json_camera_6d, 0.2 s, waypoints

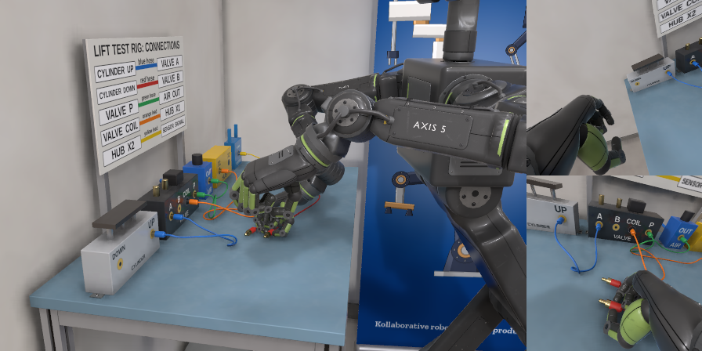R 16 153 1199, -23 97 -8, -85 -16 51, 3, tips 18 33 106, 18 60 107, 6 44 74, -10 41 66, -22 39 60. L -2 67 772, -13 87 48, 99 13 3, 12, tips 17 -28 106, 17 -66 108, 7 -44 74, -10 -40 66, -21 -39 60. Base. Camera 487, 0 -96 -29
{"right": {"position": [0.016, 0.153, 1.199], "rotation": [-0.483, -0.185, -0.856, -0.845, -0.156, 0.511], "gripper": 0.003, "thumb": [0.018, 0.033, 0.106], "index": [0.018, 0.060, 0.107], "middle": [0.006, 0.044, 0.074], "ring": [-0.010, 0.041, 0.066], "little": [-0.022, 0.039, 0.060]}, "left": {"position": [-0.002, 0.067, 0.772], "rotation": [0.033, -0.477, 0.878, 0.991, 0.131, 0.034], "gripper": 0.012, "thumb": [0.017, -0.028, 0.106], "index": [0.017, -0.066, 0.108], "middle": [0.007, -0.044, 0.074], "ring": [-0.010, -0.040, 0.066], "little": [-0.021, -0.039, 0.060]}, "base": [0.000, 0.000, 0.000]}

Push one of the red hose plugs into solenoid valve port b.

{"right": {"position": [0.017, 0.157, 1.201], "rotation": [-0.486, -0.180, -0.855, -0.845, -0.151, 0.512], "gripper": 0.005, "thumb": [0.017, 0.033, 0.106], "index": [0.018, 0.059, 0.108], "middle": [0.006, 0.043, 0.074], "ring": [-0.010, 0.041, 0.065], "little": [-0.021, 0.039, 0.059]}, "left": {"position": [-0.002, 0.067, 0.772], "rotation": [0.033, -0.476, 0.879, 0.991, 0.131, 0.034], "gripper": 0.012, "thumb": [0.017, -0.027, 0.106], "index": [0.017, -0.066, 0.108], "middle": [0.006, -0.044, 0.073], "ring": [-0.010, -0.040, 0.066], "little": [-0.021, -0.039, 0.059]}, "base": [0.000, 0.000, 0.001]}
